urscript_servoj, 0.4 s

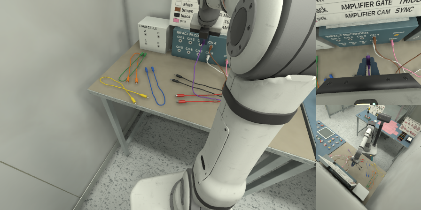R joints 14 5 99 -13 47 25, 583 -168 171, 44 -28 -86, -54 -84 0, 11. Torso joints 307. Base. Head -10 49. Camera 0 137 475, 64 -11 -76, -17 -98 0
servoj([0.2433, 0.0821, 1.7284, -0.2300, 0.8243, 0.4353])
rq_move(231)
set_torso([0.307])
set_base([0.000, 0.000, 0.0000])
set_head([-0.1749, 0.8594])

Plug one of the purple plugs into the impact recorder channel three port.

servoj([0.2289, 0.2450, 1.6688, -0.2517, 0.7374, 0.4822])
rq_move(255)
set_base([0.000, 0.000, -0.0001])
